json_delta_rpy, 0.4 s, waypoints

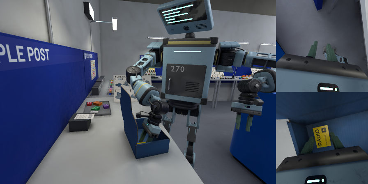R 525 -123 31, 26 -28 -92, -74 -67 -1, 56. L 328 323 139, 27 -1 -96, -1 -100 0, 30. Base. Camera 1091 87 460, -89 -39 -25, -41 91 3

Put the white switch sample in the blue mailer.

{"right": {"position": {"x": -0.2, "y": 0.0, "z": 44.9}, "rotation": {"roll": 0.0, "pitch": 0.0, "yaw": 0.1}}, "left": {"position": {"x": 0.0, "y": 0.0, "z": -0.1}}, "base": {"forward": 0.1, "left": -0.1, "turn_left": 0.0}}
